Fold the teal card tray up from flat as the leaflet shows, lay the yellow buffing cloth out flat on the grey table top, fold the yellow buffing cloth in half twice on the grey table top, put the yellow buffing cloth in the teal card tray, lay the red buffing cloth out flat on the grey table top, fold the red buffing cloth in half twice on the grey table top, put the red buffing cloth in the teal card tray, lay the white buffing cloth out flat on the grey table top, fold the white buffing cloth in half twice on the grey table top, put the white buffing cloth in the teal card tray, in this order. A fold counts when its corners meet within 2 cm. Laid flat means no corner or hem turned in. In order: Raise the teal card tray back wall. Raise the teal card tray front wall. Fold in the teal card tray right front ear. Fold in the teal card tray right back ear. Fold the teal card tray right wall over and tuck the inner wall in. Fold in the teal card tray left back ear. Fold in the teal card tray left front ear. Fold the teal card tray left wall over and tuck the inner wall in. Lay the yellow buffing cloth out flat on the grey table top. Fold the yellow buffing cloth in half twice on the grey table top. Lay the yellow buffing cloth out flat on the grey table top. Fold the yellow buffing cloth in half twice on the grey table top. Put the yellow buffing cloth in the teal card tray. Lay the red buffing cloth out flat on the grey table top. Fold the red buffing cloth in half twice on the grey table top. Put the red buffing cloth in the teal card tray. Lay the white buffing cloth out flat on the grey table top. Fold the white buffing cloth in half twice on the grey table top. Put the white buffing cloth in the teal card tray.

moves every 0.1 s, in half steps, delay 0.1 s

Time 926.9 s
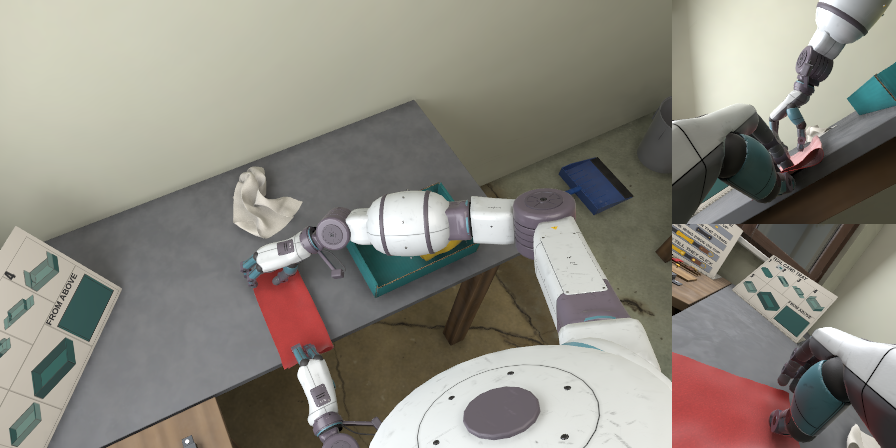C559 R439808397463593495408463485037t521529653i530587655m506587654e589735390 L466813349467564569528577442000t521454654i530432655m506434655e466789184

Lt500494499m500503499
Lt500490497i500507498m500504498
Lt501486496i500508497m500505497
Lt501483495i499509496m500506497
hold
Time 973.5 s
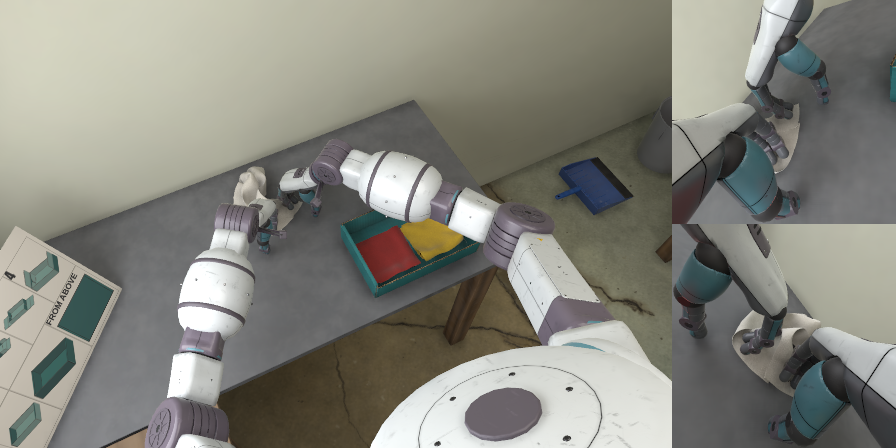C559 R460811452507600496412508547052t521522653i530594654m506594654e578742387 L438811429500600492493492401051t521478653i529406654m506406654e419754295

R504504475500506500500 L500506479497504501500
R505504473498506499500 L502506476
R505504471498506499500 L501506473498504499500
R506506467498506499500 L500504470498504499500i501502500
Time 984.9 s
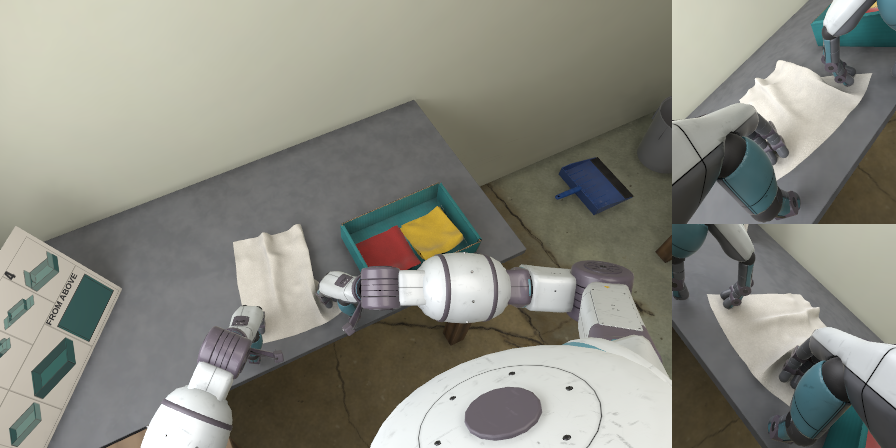C559 R487811377505600494428508569052t521522653i530594655m506594654e619760363 L437810356501600491507491401052t521478653i530405655m506405654e400762226

R512504474498508499500 L517506468497488501500
R512504474499508497500 L516506470498488499500i500502500
R514504474499510497500i501500500 L516504470498490499500
R512504474499510497500 L514504471497490501500
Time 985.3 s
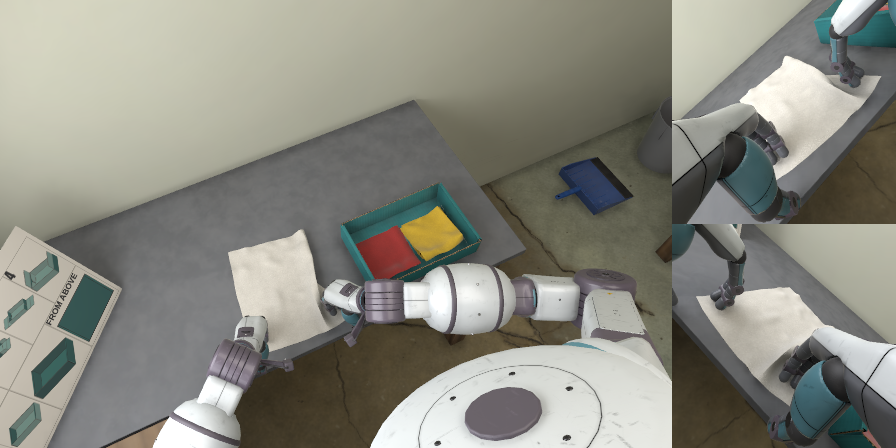C559 R489811371505600494433508573052t521522653i530594655m506594654e620762360 L440810350502600492515492401052t521478653i530405655m506406655e402763221

R512504474499508497500 L515504472497490501500
R510504478498508499500 L513504475498490499500
R511504479498508499500 L513504475498492499500i501501500
R511504479499508497500i499500500 L513504475498492499500
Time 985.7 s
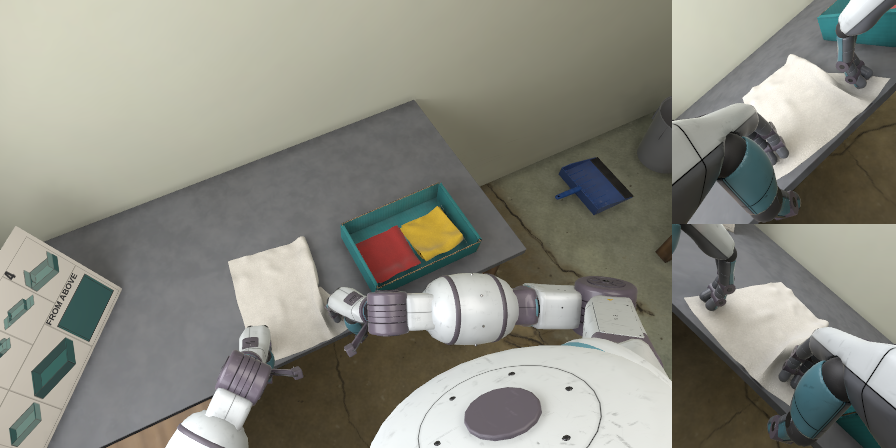C559 R492811367504600493438508578052t521522653i531594655m506594654e621764357 L443810344502600492522492403051t521478653i530406655m506406655e404765217

R509504480499506497500 L512504477497492501500
R508506481501506498500 L510504481497492501500i500499500
R509504484500506500500 L510504482498494499500
R509504484498506499500 L509504484498494499500
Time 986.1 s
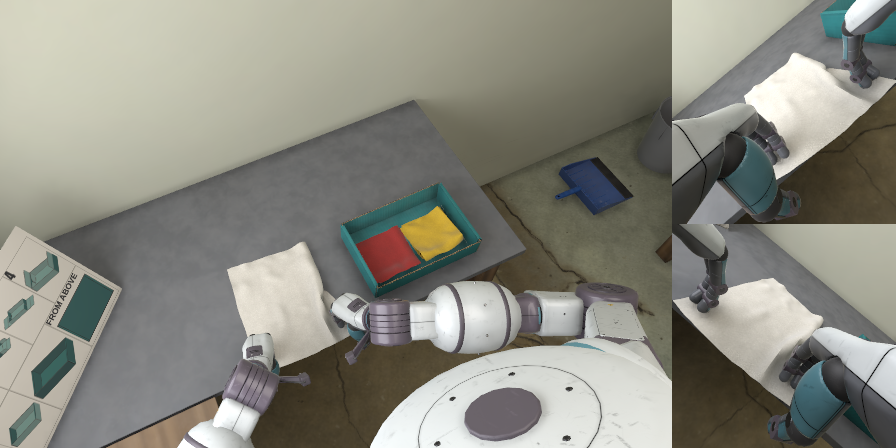C559 R493811363504600493441508581052t521522653i530595655m506594654e622766355 L445810340502600492527491404051t521478653i530407655m506406655e405766213

R507504488 L509504484498494499500
R503504490499502497500 L506504489m501499500
Ri500499500
L501504498i499500500
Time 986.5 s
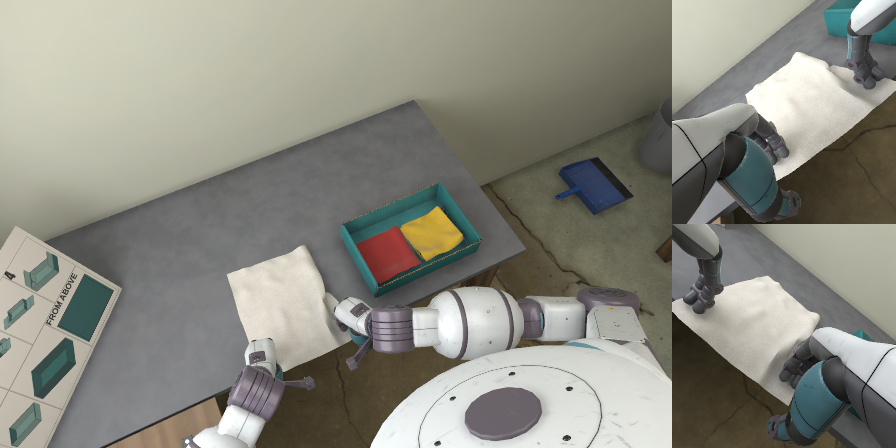C559 R495811360504600493444508582052t521522653i530595655m506594654e622767353 L447810337503600492531491405051t521478653i530406655m506406655e407766211

hold
Lm499500500
R503500499502500501500t501499500m500501500 L500502500502500501500t500501500m499499500
R503492499507500504500 L500494500507500504500
R502484501510502507500i501501500m500501500 L500486500513500505500t500502500i500499500m500498500
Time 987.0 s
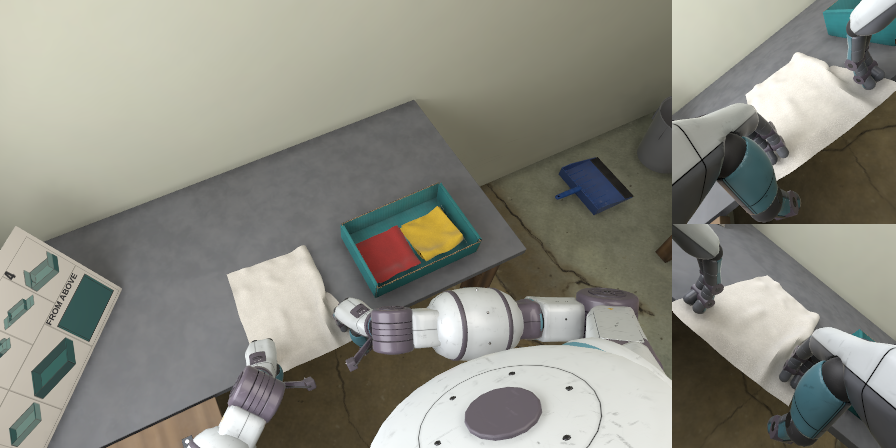C559 R495811360504600494444507583052t521522653i530594654m506594654e623767353 L447811337503600493531492405052t521478653i530406655m506405654e407766211

R503480499513502509500t500499500 L500482500516500504500m500499500
R504488497517500511500t500499500i500502500m500501500 L501490498519500506500i500498500
R500500496524500515500 L502498496527500510500
R498508495529500518500t500498500i500502500m500501500 L503506495533500511500t500501500m500499500
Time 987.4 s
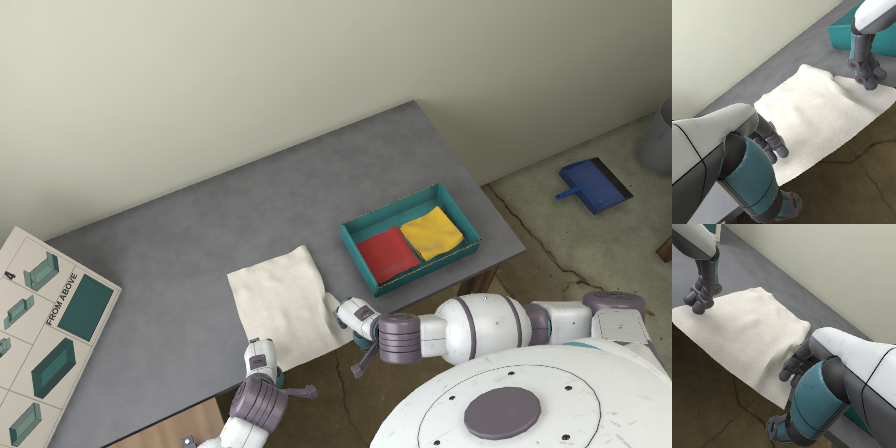C559 R495807361497600503444496583054t522521653i530595655m506595654e626767351 L447808338499600504531504405055t521479653i529405655m506404654e407766206

R498510492530500521500i500501500m500501500e530506466 L503510495534500512500
R499510493530500521500i500501500m500501500 L503510495534500512500t501502500i500499500m500499500
R499512493528500520500m500501500 L501510494534500512500
R498514495528500520500t500498500i500502500m500502500 L501512494533500511500t500502500i500498500m500498500e547508439
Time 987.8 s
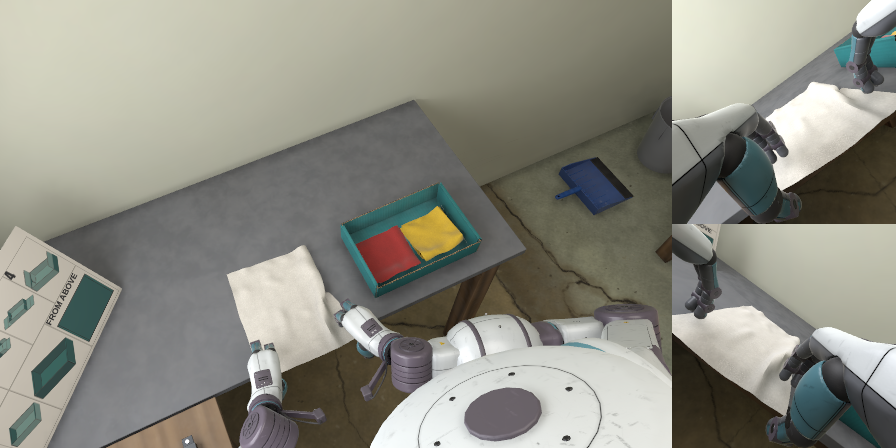C559 R494808360484596523447472580057t521519653i530597654m506597654e632768344 L447808338491596527530528409057t521480653i529403655m506403654e414767193

R498516495527500517500 L500516496531500510500
R497518496525500516500t500497500i500502500m500502500 L501520498529500509500t500502500i500498500m500498500
R496520495524500518500t500498500 L501522498529500509500t500502500
R496520495524500518500t500498500i500502500m500502500e506514472 L501520498529500509500t500503500i500497500m500498500
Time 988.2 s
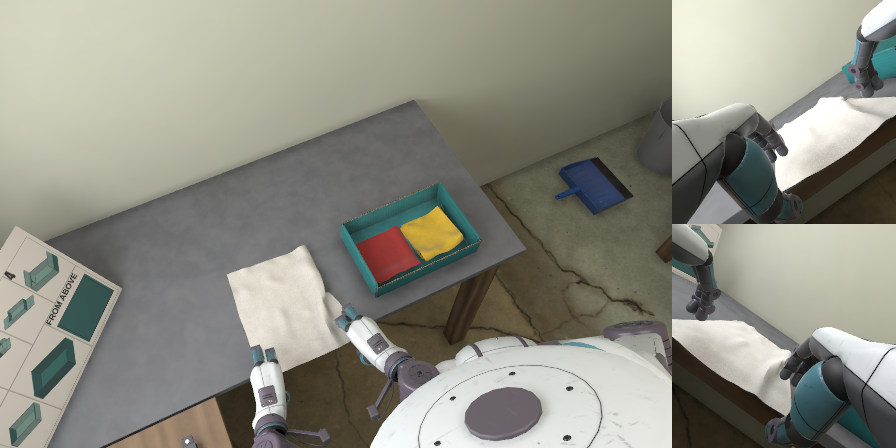C559 R493811360472587541452451572061t521517653i530599654m506599654e636771336 L447811338485587547527549417061t521482653i530401655m506401654e424769181

R497522496525500516500i500502500m500502500 L502520496528500511500i500498500
R497522501524500515500t500497500i500503500m500503500 L499520502527500510500t500503500i500497500m500497500
R497520505520500513500 L496520507523500508500e624540481
R497520510517500511500i500502500m500502500 L494518511521498507500t500503500i500497500m500497500e621538495
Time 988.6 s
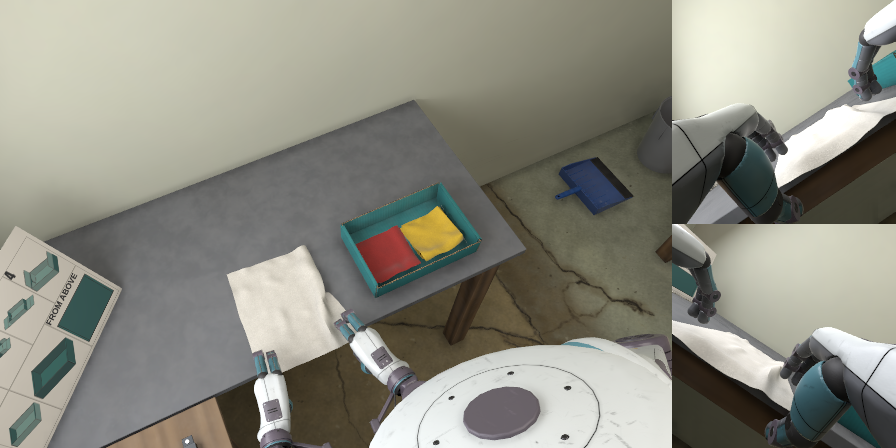C559 R492814360463575555458434562066t521515653i530601654m506601654e637773330 L447814339480575563523566429066t521485653i530399655m506399654e445776173

R496522511515500510500t500498500i500502500m500502500 L494516511519498506500
R494518511511500508500 L495520509513500505500t500501500i500499500
R492510514 L494516511e556520514
R490506518502500501500 L491506516
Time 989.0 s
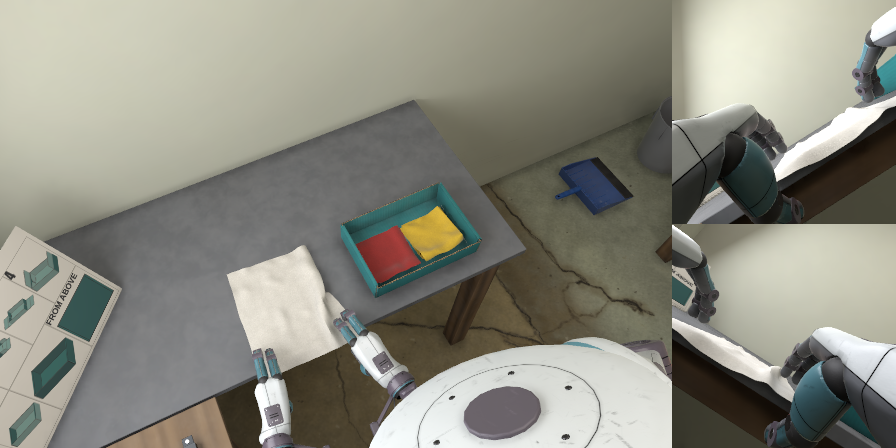C559 R491818363457565563464424554071t521512653i530604654m506604654e635775328 L445818341477565573519576438071t521488653i530396655m506396654e470784174

R489506519 L489506519
R496502503 L496504503
hold
hold
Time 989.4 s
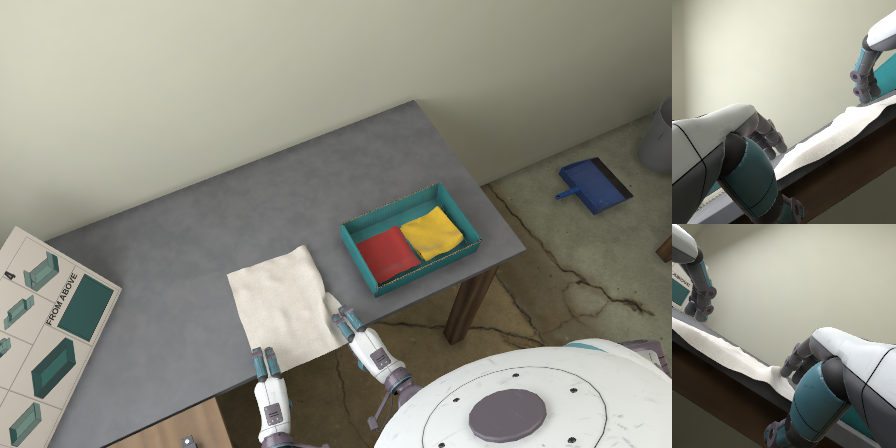C559 R490818365457565563464424554071t521512653i530604654m506604654e634775329 L445817342476564573519576438071t521488653i530396655m506396654e471785174

hold
hold
L497502501
L499494502
L503488504
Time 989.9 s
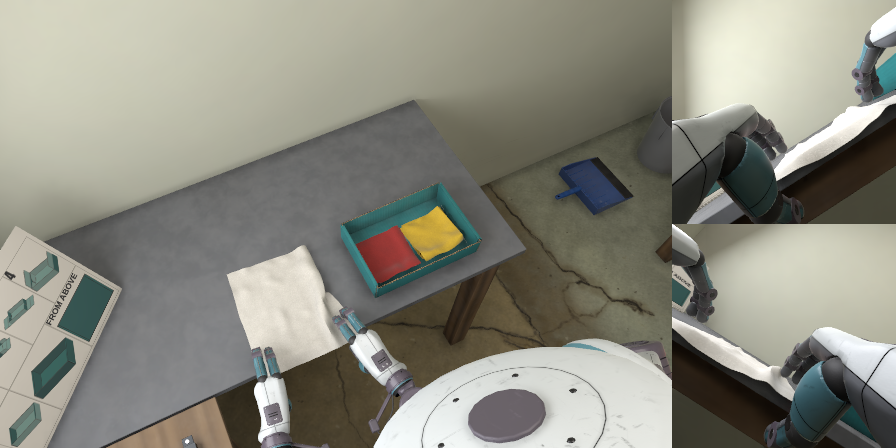C559 R490818364457565563464424554071t521512653i530604654m506604654e635776328 L444817342476564573519577439071t521488653i530396655m506396654e470785174

L504480505e509500500
L504486502
hold
hold
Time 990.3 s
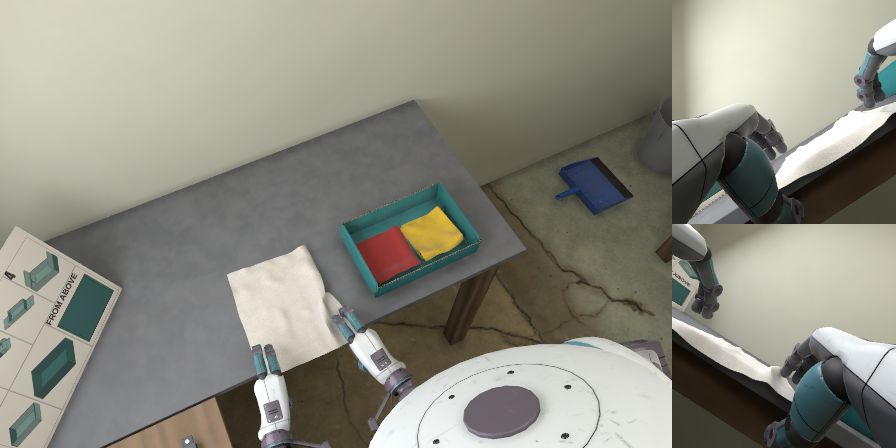C559 R490818365457565563464424554071t521512653i530604654m506604654e635775328 L445814343477565573519576438071t521488653i530396655m506396654e471785174

hold
hold
Le474494497
Le438486496
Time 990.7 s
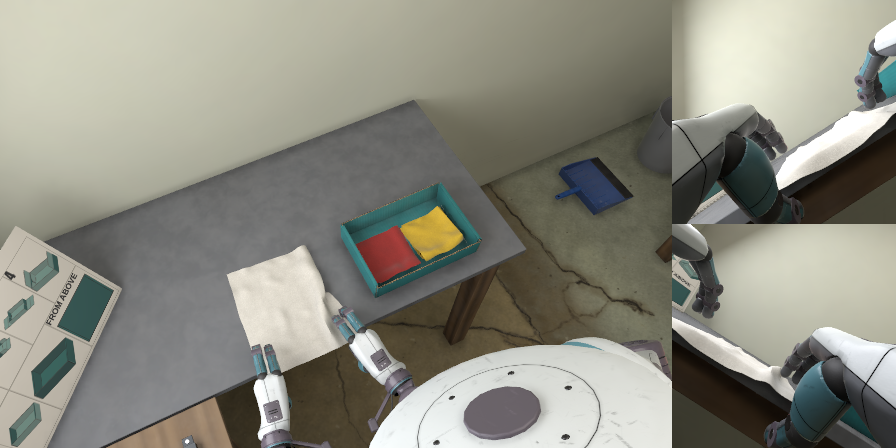C559 R490818365457565563464424554071t521512653i530604654m506604654e635775328 L445814343477565573519576438071t521488653i530396655m506396654e469784174

Le417480498
L500502500e410478501
Le409476508
Le412474511
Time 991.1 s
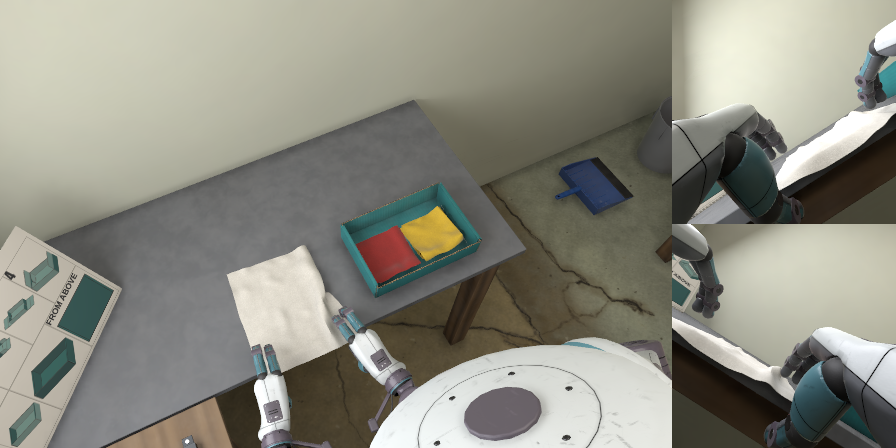C559 R490818365457565563464424554071t521512653i530604654m506604654e635775328 L445814343476564573519576439071t521488653i530396655m506396654e456781174

Le414472515
Le417472519
Le421472521
Le425470525
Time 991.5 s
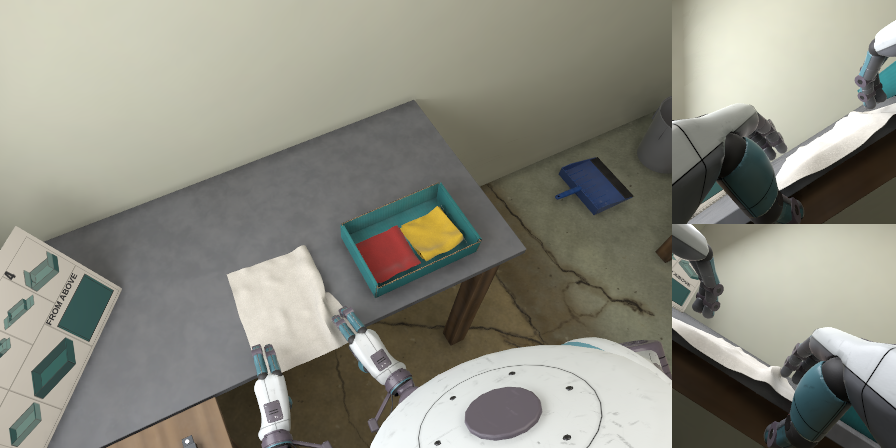C559 R490818365457565563464424554071t521512653i530604654m506604654e635775328 L445814343476564573519577439071t521488653i530396655m506396654e438776177

Le428470527
Le432470529
Le435470531
Le439470533
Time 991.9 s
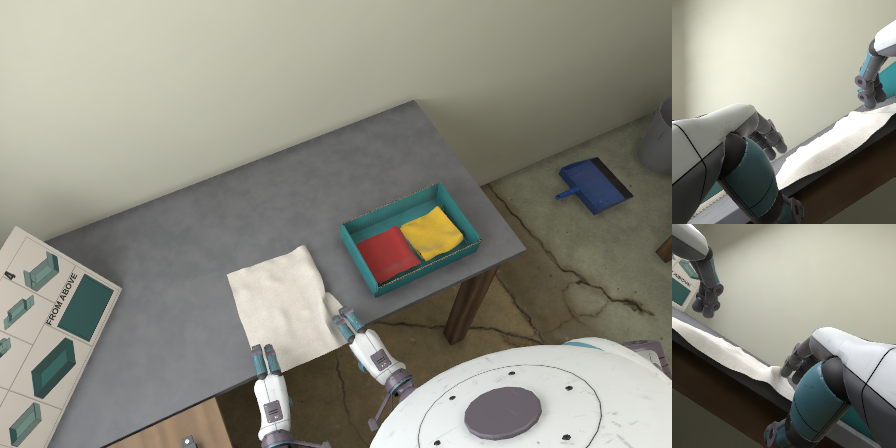C559 R490818365457565563464424554071t521512653i530604654m506604654e635775328 L445814343476564573519577439071t521488653i530396655m506396654e424770183

Le442470535
Le447472535
Le449472536
Le452472538
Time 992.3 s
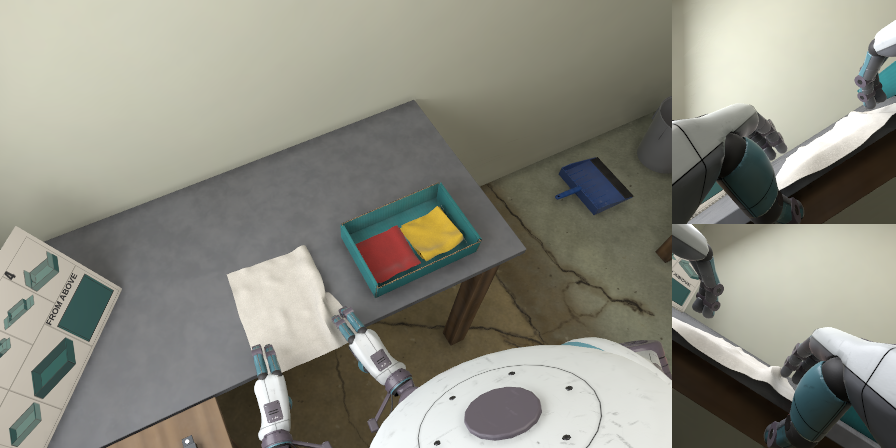C559 R490818365457565563464424554071t521512653i530604654m506604654e635775328 L445814343476564573519577439071t521488653i530396655m506396654e412763190

Le454470539
Le458472539
Le461472538
Le463474539
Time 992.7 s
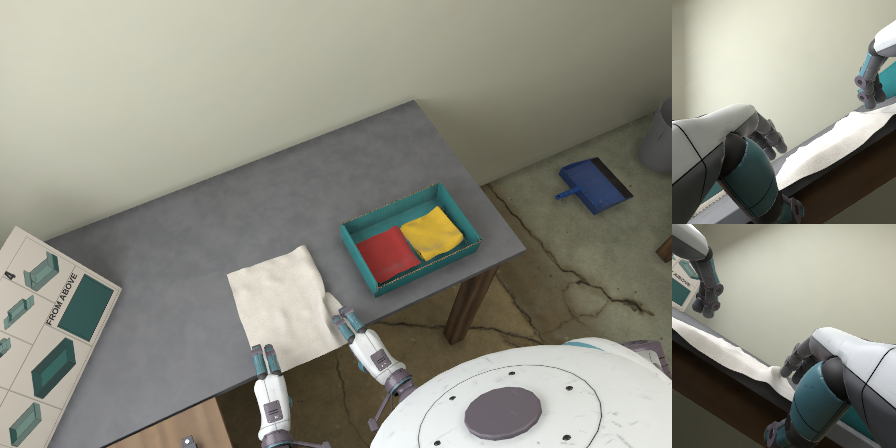C559 R490818365457565563464424554071t521512653i530604654m506604654e635775328 L445814343476564573519577439071t521488653i530396655m506396654e402758198

Le465474540
Le474480531
hold
hold
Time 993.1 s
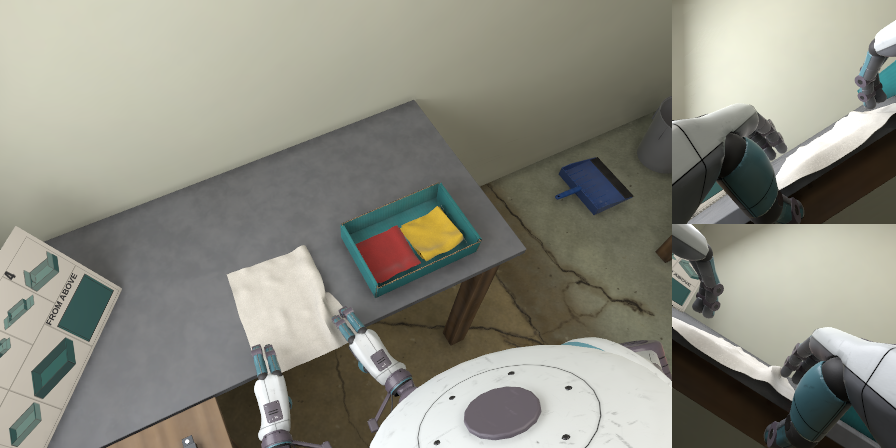C559 R490818365457565563464424554071t521512653i530604654m506604654e635775328 L445814343477564573519577439071t521488653i530396655m506396654e395752206

hold
hold
hold
R499498502t500503500i500498500m500497500 L497504501t500497500i500503500m500503500
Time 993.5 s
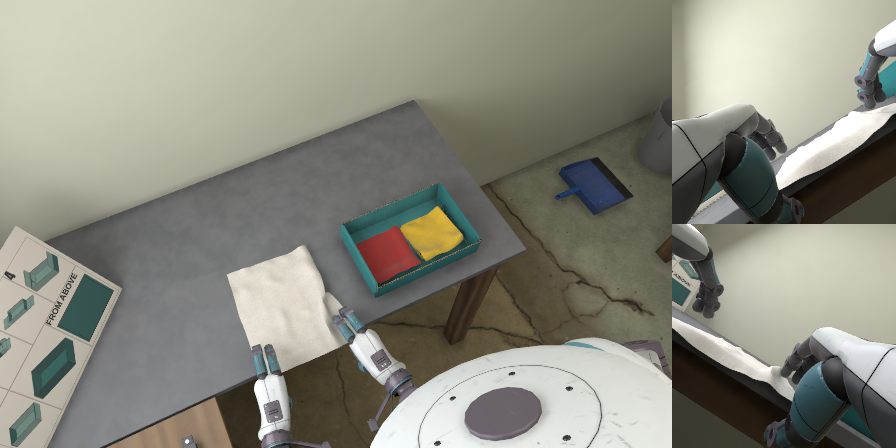C559 R490818365457565563464424554071t521512653i530604654m506604654e635775328 L445814343477565573519576438071t521488653i530396655m506396654e395752206

R498496504502500501500t501504500i500497500m500499500 L497508501i500501500m500501500
R497496505t500501500i500499500m500499500 L497510501t501493500i500504500m500502500
R500498504t500503500i500496500m500497500 L497508501t500498500i500502500m500502500
R500498504t500504500i500495500m500495500 L496506503t500496500i500505500m500505500
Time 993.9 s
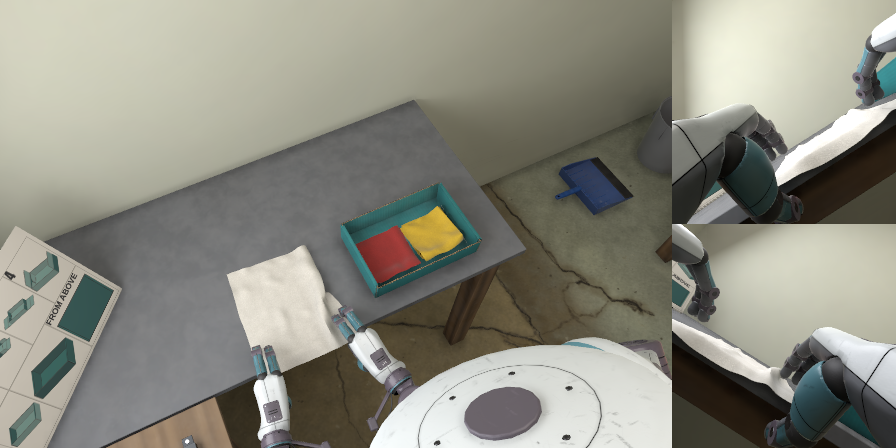C559 R489817365457564563464423553067t521515653i530602654m506602654e635775329 L445816343477565573519576438064t522483653i530399655m506398654e395753206

R500498504i500495500m500495500 L498506504t500496500i500505500m500505500
R500496500t500504500i500495500m500495500 L499502502i500505500m500505500
R504494497t500504500i500495500m500495500 L501498498t500497500i500505500m500505500
R505494496t500504500i500495500m500495500 L501494494t500497500i500505500m500505500
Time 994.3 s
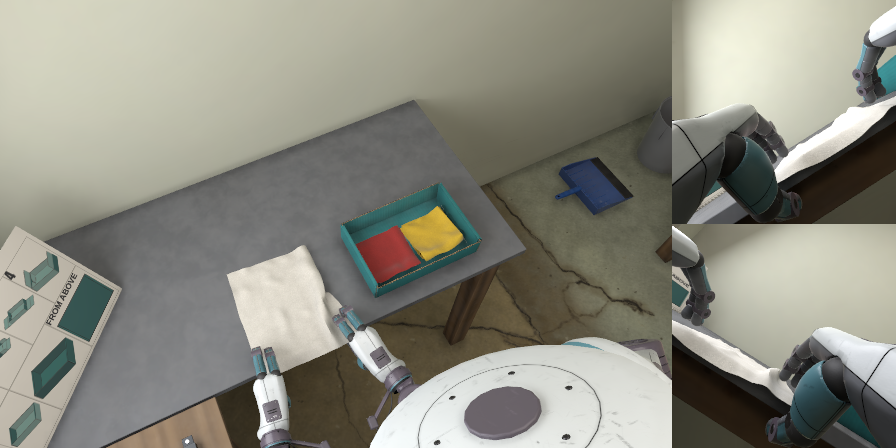C559 R490817366457564563464423553056t522519653i530595655m506596654e635775329 L444816343477565573519576438054t522479653i530405655m506404654e396753206

R503494495t500505500i500495500m500495500 L501494494t500496500i500506500m500505500
R502494496i500495500m500495500 L500496496t500496500i500506500m500505500
R502494496t500505500i500495500m500495500 L500498496t500495500i500506500m500505500
R502496496t500504500i500495500m500495500 L502498496i500505500m500505500
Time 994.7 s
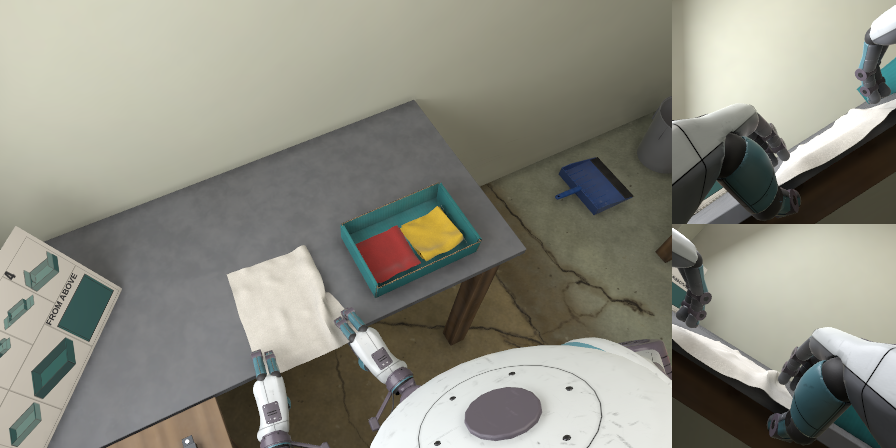C559 R490815365457564563464423553044t522525653i530588655m506589654e636775329 L444815342477565573519576438043t522475653i529412655m506411654e395752206

R503496495t500505500i500495500m500495500 L503496495t499495500i500505500m500505500
R503496495t500505500i500495500m500495500 L503496495t499495500i500504500m500505500
R502494496t500506500i500495500m500495500 L503496495t500494500i500505500m500505500
R502496496i500495500m500495500 L502494496t500495500i500505500m500505500
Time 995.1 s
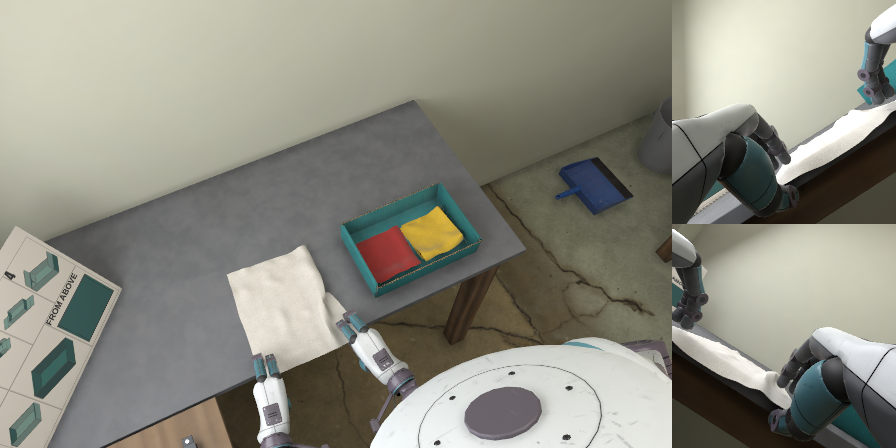C559 R491814364457564563464423553032t522530653i530582655m506583654e636775328 L445815341477565573519576438031t521469653i529418655m506417654e395752205

R502496496t499506500i500495500m500495500 L502494496t500495500i500505500m500505500
R503496495i500495500m500495500 L502496496t500495500i500505500m500505500
R503496495t500506500i500495500m500495500 L503498495t500495500i500505500m500505500
R502498496t500505500i500495500m500495500 L500496496t500495500i500505500m500505500
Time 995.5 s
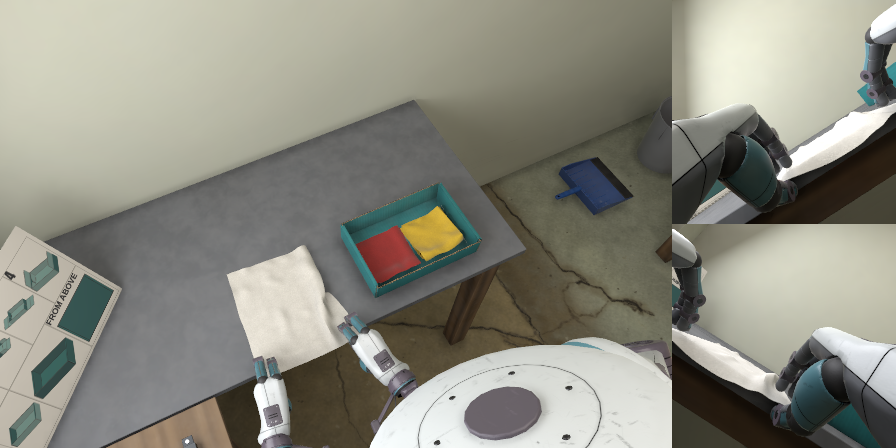C559 R491814363457564563464423553019t521537654i530576655m506576655e637774328 L445814340477565573519576438018t521463654i529425655m506423655e395752204

R502498496t500505500i500495500m500495500 L500496496t500495500i500505500m500505500
R502498496t500505500i500495500m500495500 Lt500494500i500506500m500505500
R504498497t500505500i500494500m500495500 L500498496t500494500i500507500m500505500
Rt500506500i500494500m500495500 Lt500494500i500507500m500505500
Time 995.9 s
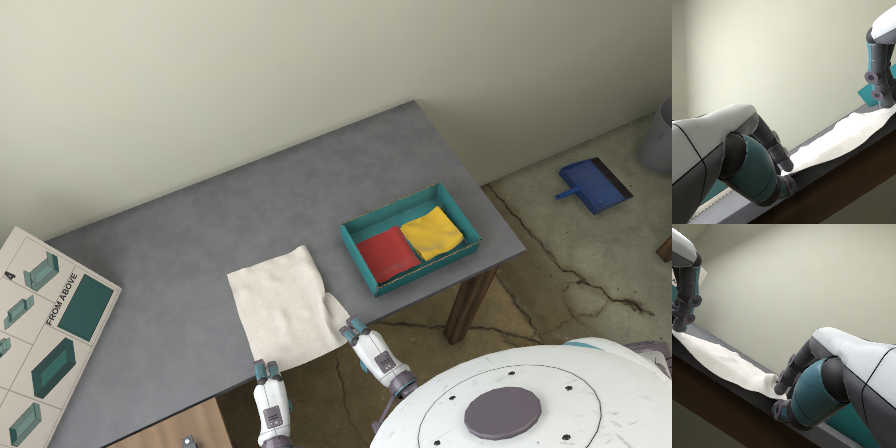C559 R492813362457564563464423553006t522543654i530569655m506570655e637774327 L445813340477565573519576438005t522456654i529432655m506430655e395751203

Rt500506500i500494500m500495500 Lt500494500i500507499m500505500
Rt500506500i500494499m500495500 Lt500494500m500506500
Rt500507499m500494499 Lt500492499m500506499
Rt500506498m500498499 Lt500493498i500506498m500503499
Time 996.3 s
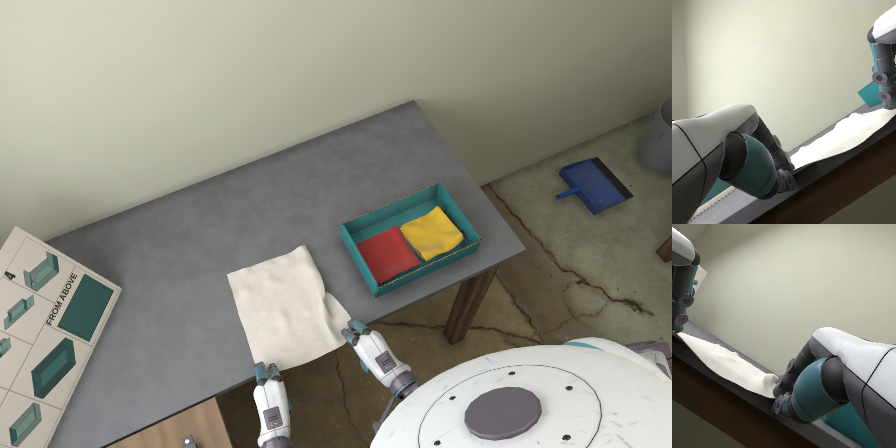C559 R492813362457564563464423553000t521546655i530565656m506564655e638774327 L445813339477565573519576438000t522453655i530435656m505436655e395751203

Rt500510497i499492497m500497498 Lt500489496i500509497m500503498
Rt501514496i499490497m500496498 Lt501485495i500511496m501504497
Rt501515496i499489497
hold
Rt501515495
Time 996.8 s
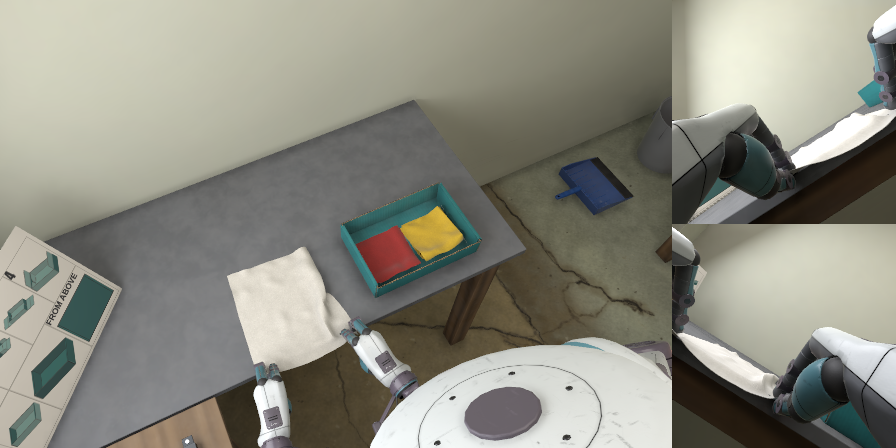C559 R492813362457564563464423553000t522546655i530564655m505563655e638774327 L445813339477565573519576438000t522452654i531436655m506436654e395751203

Rm501496498
hold
hold
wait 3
R497494505496500498500 L499494506498500499500
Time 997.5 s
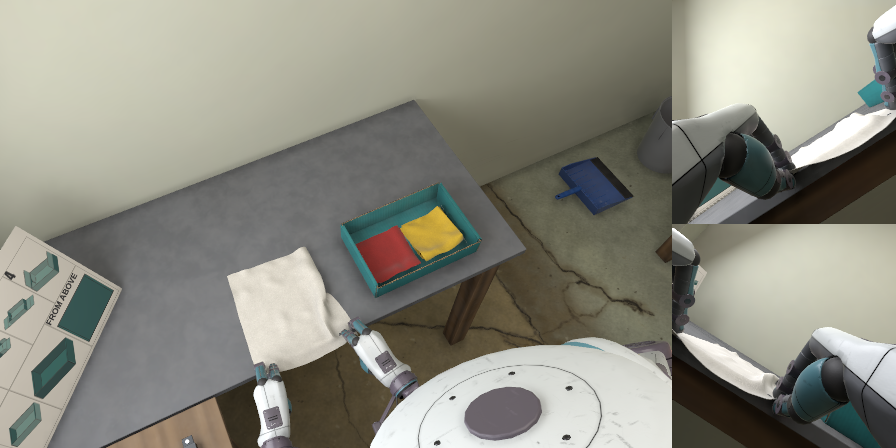C559 R492813362457564563464423553000t522546655i530563655m506563655e638774327 L445813339477565573519576438000t522452654i531436655m506436654e395751203

R494484511496502495500 L496486511495500497500e488490509
R490474515492502493500 L492476519491500495500m500504499
R488470518489500492500e493492526 L488470523487500495500
R488466523489500492500 L487466525487500495500
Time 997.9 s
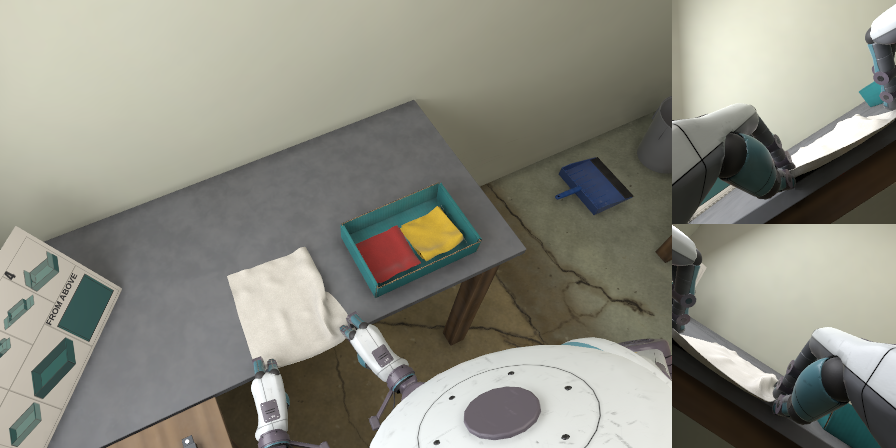C559 R491810364460569561462427557000t521545655i530562655m506562654e637774329 L444810342478568570521573435000t522452654i531436655m506438654e393749204

R488466526489500492500t501515496i500493498m500498499 L489468524487500495500
R489468521488500493500t501514496 L489468524489500496500
R489464521489500494500t500512497i499494498 L489466524489500496500
R489466521492500493500t500510497i499494498m500499499 L490466522490500497500
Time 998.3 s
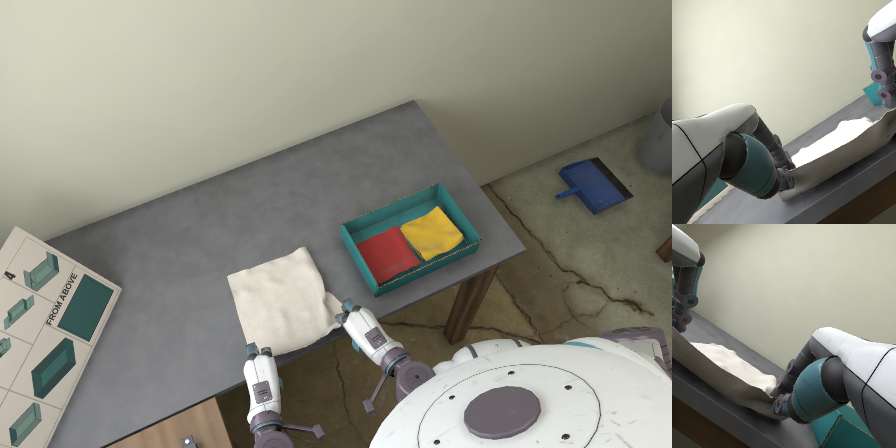C559 R488803369464575555458434563000t522546655i531564655m506563654e635772334 L442803347480575563523566429000t522452654i531436655m506439654e389745207

R489466521492500493500e487488532 L490466522490500497500e481478522
R490468522491500495500 L492466523490500497500
R490468522491500495500 L492466523490500497500
R491474516493500496500 L494474515492500498500
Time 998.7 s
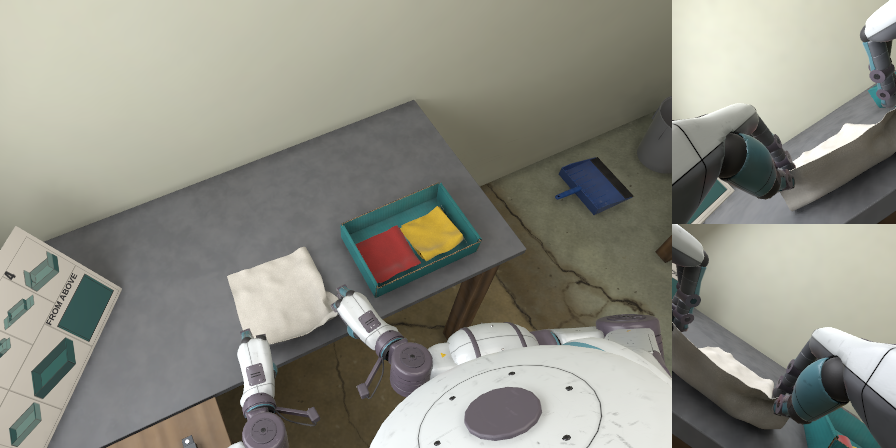C559 R486796373467580550456440567000t521546655i530564655m506563654e632770340 L440796351482580557525560424000t522452654i531436655m506439654e386741211

R493478512495500497500 L494478511495500497500
L497488505
hold
hold
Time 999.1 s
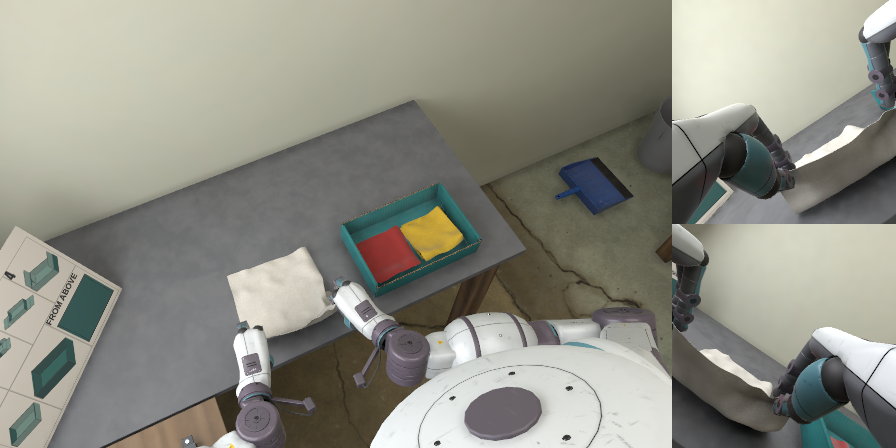C559 R485793375468582548455443569000t521546654i530564655m506563654e630769344 L439793353483582555526557422000t522452654i531436655m506439654e384739214

hold
R500500500
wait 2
R495490509499500497500 L495490509497500501500
R492480519497500496500 L490480518496500500500
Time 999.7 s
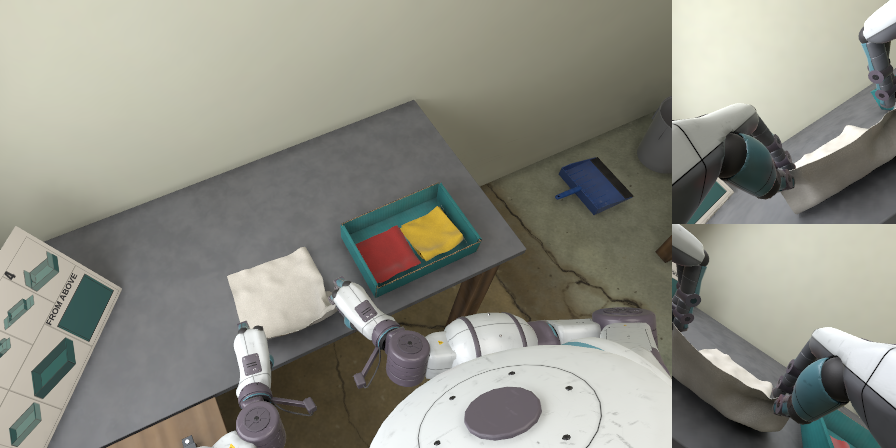C559 R485792376469582547454443569000t521546654i530564655m506563654e630769344 L439792354483582554525557422000t522452654i531436655m506439654e384739214

R486468529495500497500e484486534 L485466528494500499500
R485460535493500496500 L483460532492500498500
R483454539492500493500 L481452535490500497500e479468534
R483454539492498493500 L478454536490500497500
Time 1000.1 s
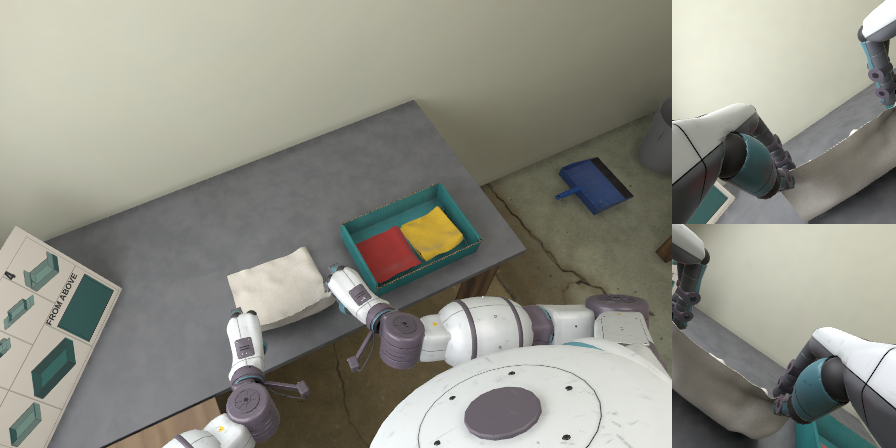C559 R483786382471585544453447571000t521546654i530564655m506563654e627767350 L436785359484585551526553419000t522452654i531436655m506439654e382736218

R483454539491498495500 L477452538490500497500
R484454537491500495500t501512497i499493497m500498499 L480454537490500497500
R484452537492500493500t501511497 L482452538490500497500
R483454539492500493500t500510498i500493498e467476544 L482454538490500497500e484466537
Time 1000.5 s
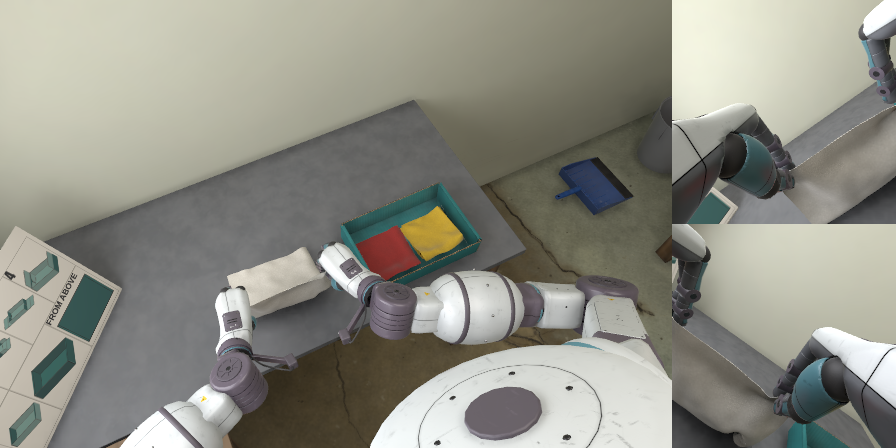C559 R479776389474588539451453573000t521547654i530565655m506563654e621764358 L432776367485588545527547416000t522452654i531435656m506439654e379730225

R481454540493500496500 L480452537492502498500
R479456539493500496500 L479452539492500498500
R482456538493500496500 L482454538493500496500
R482454538493500496500t500509497 L482454538493500496500
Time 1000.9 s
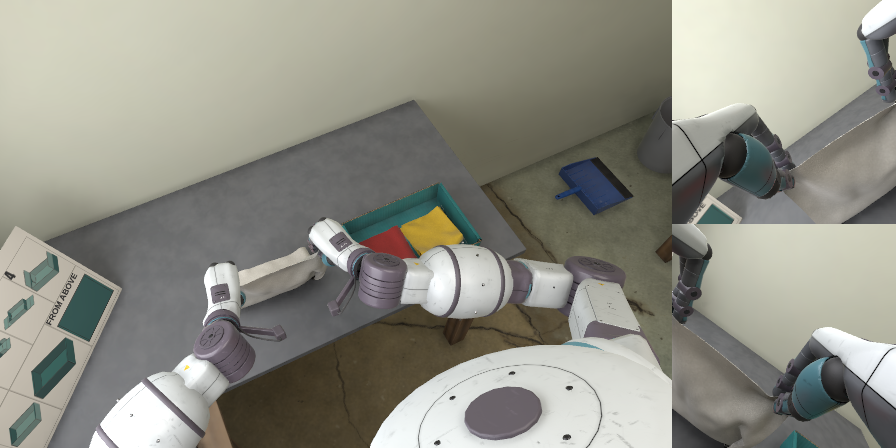C559 R475767397478591534449459576000t521547655i531565656m506564654e614759366 L428766374487591539527541413000t522452654i531435656m506439654e376724233

R481454540494500494500e466474538 L480454537492500498500
R480454541494500494500 L481452540492500498500
R481454540493500496500 L483452541492500498500e493466542
R481456540491500495500 L482454538492500498500
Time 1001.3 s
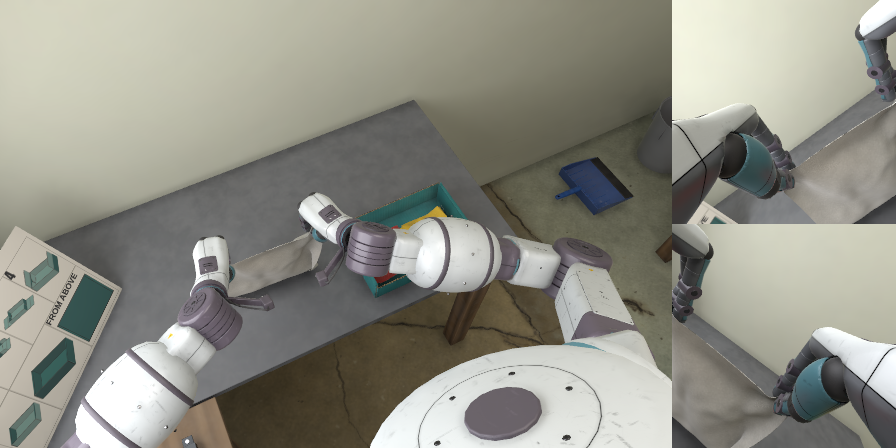C559 R472758406481593530448465577000t521547655i531564655m506563654e607754373 L424757382489593534528535411000t522451654i531435656m506439654e375718241

R482454538493500496500 L482454538492500498500
R483456539493500496500 L480460541493500496500
R481458540493500496500 L479460543493500496500
R477458542494500494500e460468531 L479460543492500498500e499470543
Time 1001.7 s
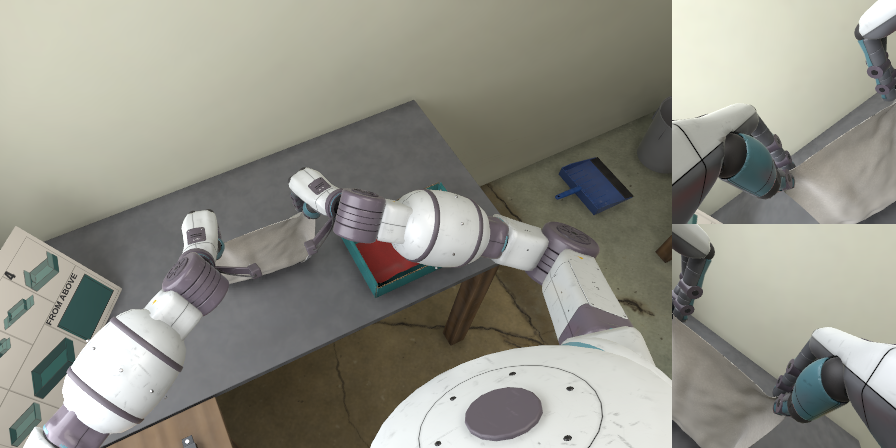C559 R468748414484596525446471579000t521547655i531564655m506563654e599749379 L420748391491596528529530409000t522451654i531435656m506439654e374712250

R476460544494500494500 L479458543492500498500
R478460545493500496500 L479460543492500498500
R479462543493500496500 L479462543492500498500
R479462543495500497500 L480464541492500498500
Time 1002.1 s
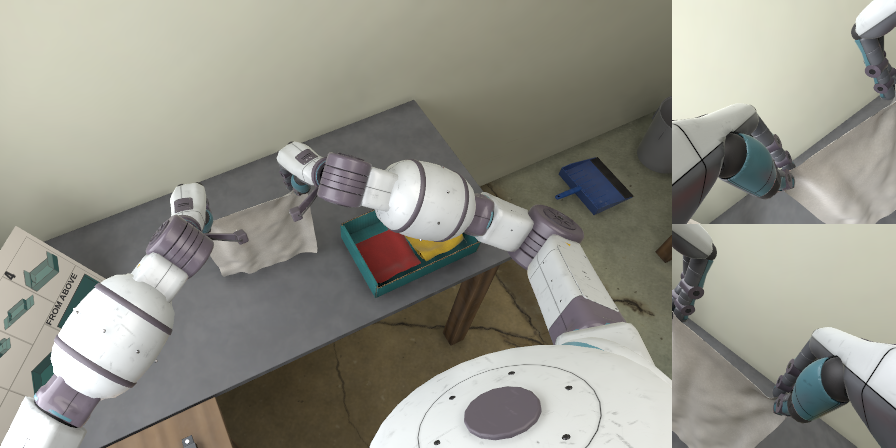C559 R463740423487597519446477581000t521547655i531564655m506563654e591743385 L416740399493597522529523407000t522451654i531435656m506439654e374706259

R481466535495500497500 L481468535
R488476526 L487478527496500498500
R493488512 L493488512
Le500490504
